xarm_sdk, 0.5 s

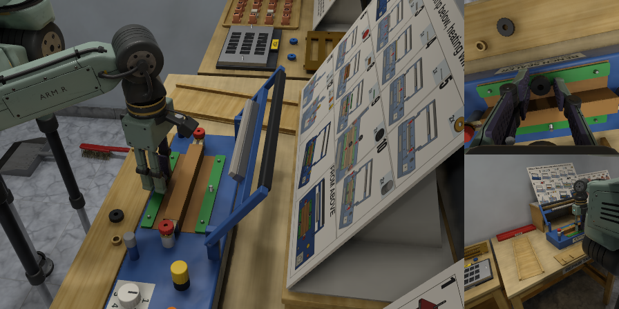R 552 -224 92, 0 0 -100, 22 98 0, 33. Base. Camera 793 -822 660, -13 76 -64, 99 14 -4
arm.set_servo_cartesian([552.2, -224.2, 91.8, -180.0, 0.1, 167.5])
arm.set_gripper_position(234)
base.move(0.0, 0.0, 0.0)

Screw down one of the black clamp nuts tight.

arm.set_servo_cartesian([552.3, -224.4, 91.7, -180.0, 0.1, 167.5])
arm.set_gripper_position(164)
base.move(0.0, -0.1, 0.0)
